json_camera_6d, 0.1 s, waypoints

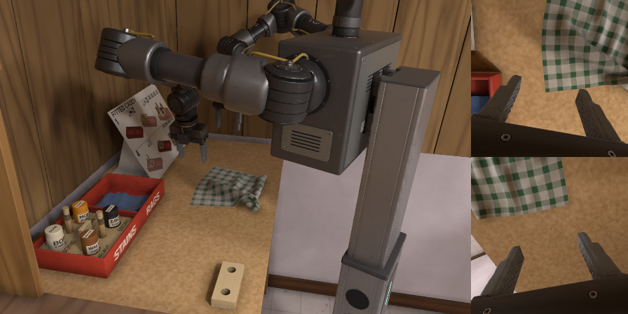R -28 -118 1445, -3 90 43, -93 -18 32, 69. L -139 -4 1239, 6 78 62, 93 18 -32, 70. Base. Camera 683, 3 -91 -42
{"right": {"position": [-0.028, -0.118, 1.445], "rotation": [-0.361, 0.388, -0.848, -0.932, -0.176, 0.316], "gripper": 0.069}, "left": {"position": [-0.139, -0.004, 1.239], "rotation": [0.360, -0.596, 0.718, 0.931, 0.178, -0.319], "gripper": 0.070}, "base": [0.000, 0.000, 0.000]}

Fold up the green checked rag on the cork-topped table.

{"right": {"position": [-0.028, -0.118, 1.445], "rotation": [-0.361, 0.389, -0.848, -0.932, -0.177, 0.316], "gripper": 0.069}, "left": {"position": [-0.138, -0.003, 1.239], "rotation": [0.345, -0.596, 0.725, 0.937, 0.176, -0.302], "gripper": 0.070}, "base": [0.000, 0.000, 0.000]}
